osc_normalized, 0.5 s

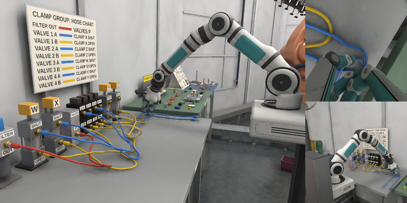R 754 -150 41, 43 -18 -88, -20 -97 10, 23, tips 0 -16 147, -20 6 93, 15 22 146, -9 13 146, 12 4 124. Base. Camera 160 1069 393, 40 -89 -22, -91 -41 1

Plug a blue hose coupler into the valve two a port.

[0.006, 0.003, -0.083, -0.011, -0.050, -0.011, 0.71, 0.000, 0.000, 0.000, 0.000, 0.000, 0.000, 0.000, 0.000, 0.000, 0.000, 0.000, 0.000, 0.000, 0.000, 0.000, 0.000, 0.000, 0.000]
